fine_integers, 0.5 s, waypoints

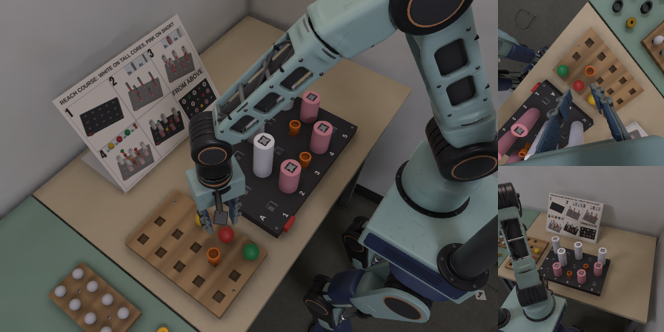R 360 299 163, 0 0 -100, 49 87 0, 45. Camera 84 574 929, 33 -46 -82, -80 -59 0
36005,29902,16312,-7954,-30381,39,4515

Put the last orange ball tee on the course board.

35504,34173,10935,-7946,-30391,-102,4516
